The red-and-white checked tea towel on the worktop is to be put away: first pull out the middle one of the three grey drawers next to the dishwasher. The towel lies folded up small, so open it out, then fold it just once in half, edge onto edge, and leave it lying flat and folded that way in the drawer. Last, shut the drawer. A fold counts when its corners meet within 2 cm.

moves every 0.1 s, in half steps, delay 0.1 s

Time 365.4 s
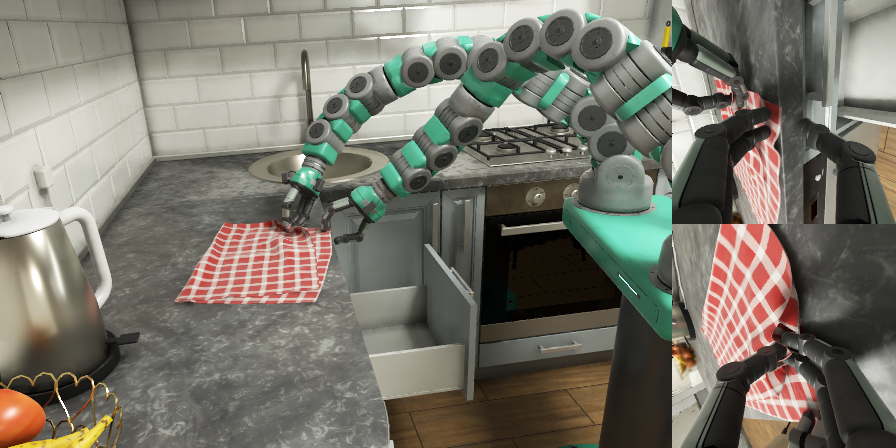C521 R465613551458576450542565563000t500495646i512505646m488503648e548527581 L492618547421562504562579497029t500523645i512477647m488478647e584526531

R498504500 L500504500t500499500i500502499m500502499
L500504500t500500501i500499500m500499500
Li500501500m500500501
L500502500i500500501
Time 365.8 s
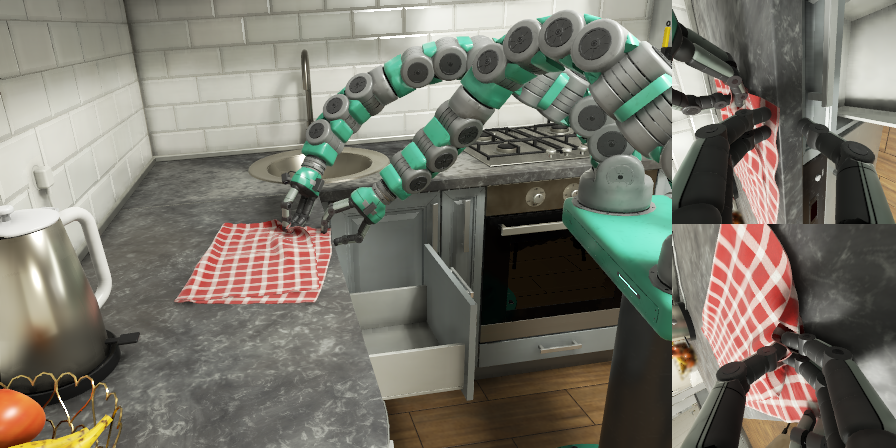C521 R465613551458576450542565563000t500495646i512505646m488503648e548527581 L492619547421561504561579497028t500523645i512478646m488478646e584527532

hold
hold
R500504502498502498500 Li500501499m500501499
R502504502498504496500 L500502500500500502500
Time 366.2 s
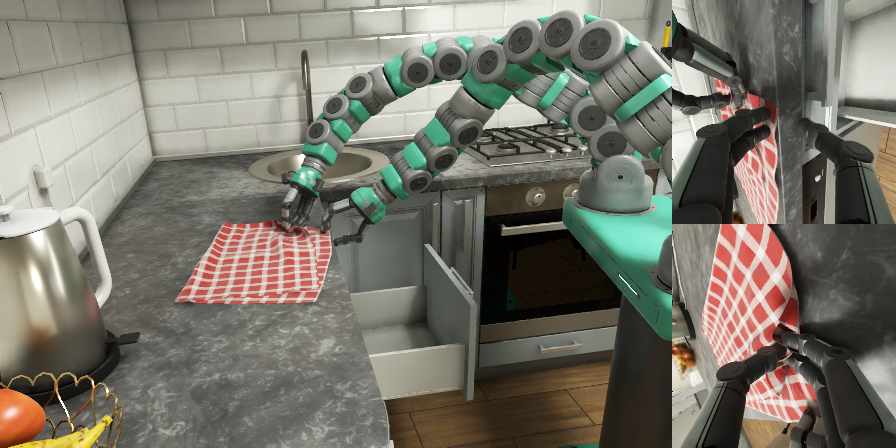C521 R465613551458576450542565563000t500495646i512505646m488503648e548527581 L492619547421561504561579497029t500523646i512477647m488477647e584527532

R502504500496506494500 L502502500500500504500
R502502500494506492500 L504504500500500506500
R504502500492500492500 L504504500500502508500
R504502500494496494500 L504504498501502510500
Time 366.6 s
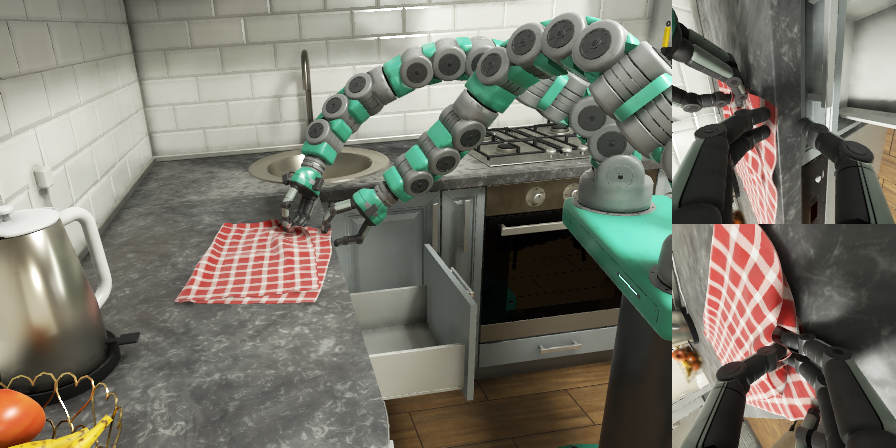C521 R465613551459576449547565559000t500495646i512505646m488503648e548528582 L492619547419558504558581497029t500523646i512477647m488477646e587529534

R506502500496490496500 L504504498501502512500i500502500m500502500e543542514
R506502502496486498500 L504504498501502512500
R506502502496484498500 L506504498501502510500
R506502502498486498500 L506504498503502510500e522526505
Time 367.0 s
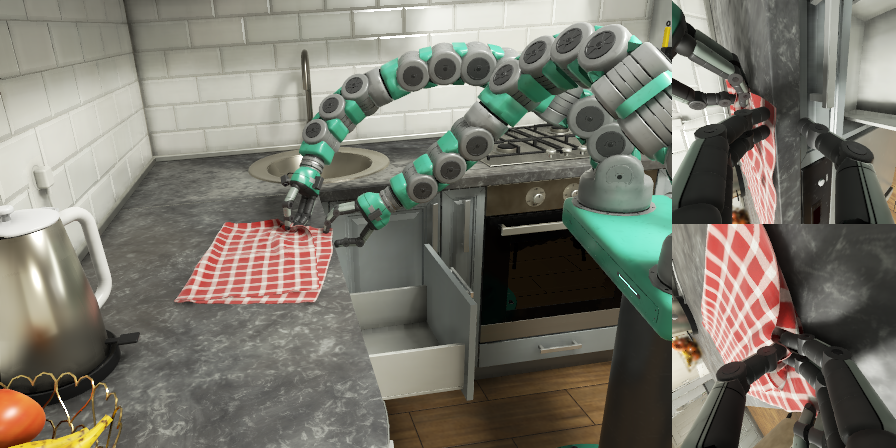C521 R467613551465575443544566560000t500495646i512505646m488503648e547530586 L493620547414551506551586496030t500523646i512477647m488477647e595537537

R504502502498488500500 L504502498502502508500i500503499m500503499e510514505
R502502502498492500500 L502502500
R502502500 L500502502500500502500i500503499m500504499
hold
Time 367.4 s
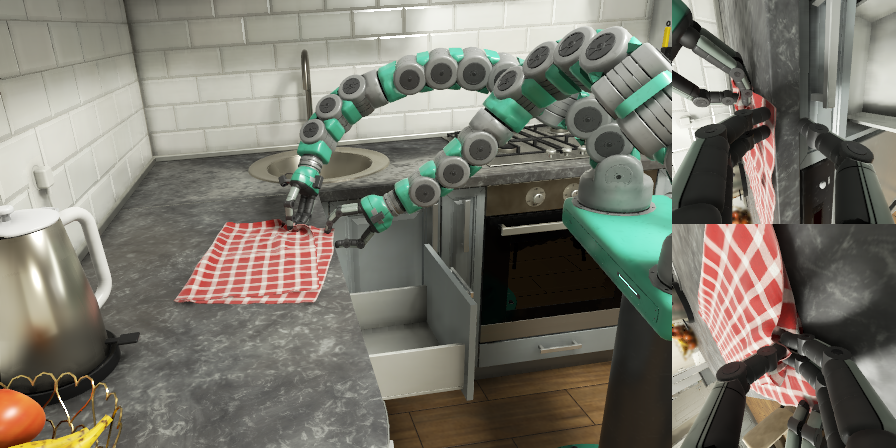C521 R468613551470574440540567563000t500495646i512505646m488503648e545533589 L493620547412547507547588497029t500523646i512478646m488477646e598541538

Li500503500
L502502500
hold
hold
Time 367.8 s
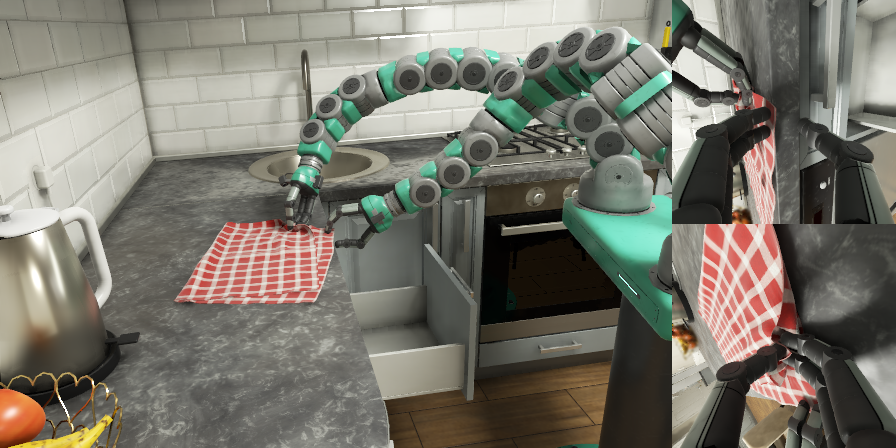C521 R468613551470574440540567563000t500495646i512505646m488503648e545533589 L494620547412547507546589497029t500523646i512478647m488478646e598541538

hold
L500496500498502500500m500504500
L500492500498504498500e498490496
Le496490496
Li500499500m500499500
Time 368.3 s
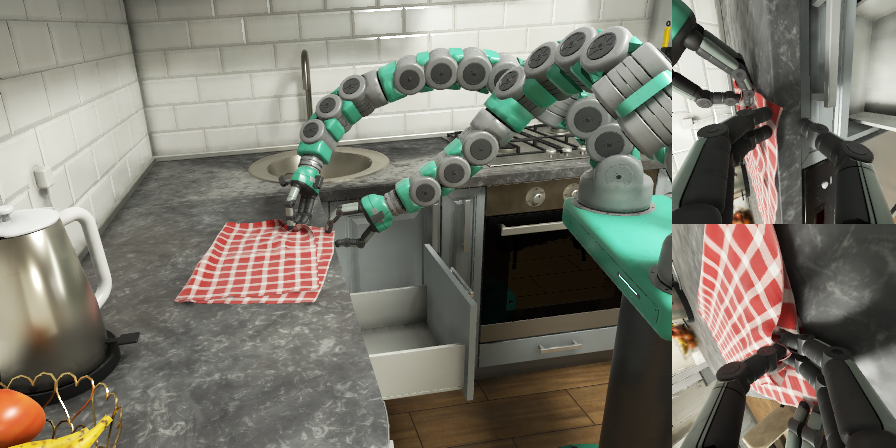C521 R468613551470574440540567563000t500495646i512505646m488503648e545533589 L494619546412547508547588495026t500523646i512480647m488481646e598540537

Lm500497500
Li500498500
hold
hold
hold
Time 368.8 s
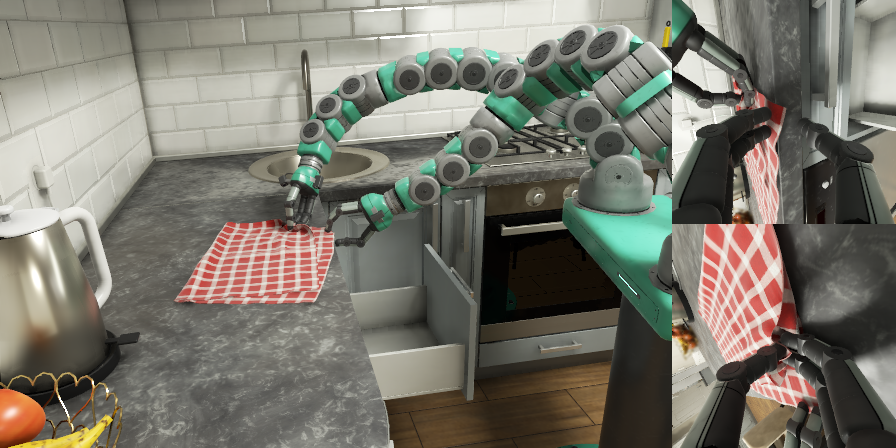C521 R468613551470574440540567563000t500495646i512505646m488503648e545533589 L494619547412547509547588495028t500523646i512478647m488478646e598540537

L498496500500502500500t500494500i500505500m500505500
L496494500500504500500
L496494498500506498500t500494500i500505500m500505500e496492492
L498494498500506498500t500494500i500505500m500505500e489486491
